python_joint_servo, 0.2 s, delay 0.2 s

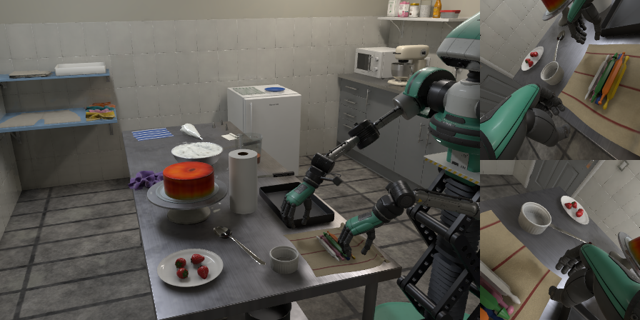R joints 55 12 -58 60 29 -57 33, 636 -43 900, 0 0 -100, 98 18 0, 32, tips 15 23 124, 21 71 125, 4 71 125, -12 72 122, -28 72 109. L joints 32 31 -24 86 47 -67 -13, 565 204 925, 0 0 -100, -85 52 0, 26, tips 15 -27 124, 21 -67 125, 4 -68 125, -13 -68 122, -28 -70 109. Torso joints 355. Base. Camera 1200 1124 1594, -28 -90 -34, -95 30 -1
right.servo_j([0.963, 0.215, -1.006, 1.049, 0.510, -0.990, 0.576])
right.gripper.move(0.032)
right.move_thumb(0.015, 0.023, 0.124)
right.move_index(0.021, 0.071, 0.125)
right.move_middle(0.004, 0.071, 0.125)
right.move_ring(-0.012, 0.072, 0.122)
right.move_little(-0.028, 0.072, 0.109)
left.servo_j([0.556, 0.541, -0.426, 1.506, 0.823, -1.167, -0.228])
left.gripper.move(0.026)
left.move_thumb(0.015, -0.027, 0.124)
left.move_index(0.021, -0.067, 0.125)
left.move_middle(0.004, -0.068, 0.125)
left.move_ring(-0.013, -0.068, 0.122)
left.move_little(-0.028, -0.070, 0.109)
torso.move(0.355)
base.move(0.000, 0.000, 0.000)

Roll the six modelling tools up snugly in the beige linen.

right.servo_j([0.974, 0.187, -1.009, 0.984, 0.508, -0.961, 0.558])
right.gripper.move(0.017)
right.move_thumb(0.016, 0.031, 0.122)
right.move_index(0.021, 0.066, 0.124)
right.move_middle(0.004, 0.068, 0.124)
right.move_ring(-0.012, 0.068, 0.122)
right.move_little(-0.027, 0.071, 0.109)
left.servo_j([0.694, 0.357, -0.497, 1.250, 0.581, -1.077, -0.020])
left.move_thumb(0.015, -0.026, 0.124)
left.move_middle(0.004, -0.067, 0.125)
left.move_little(-0.027, -0.070, 0.109)
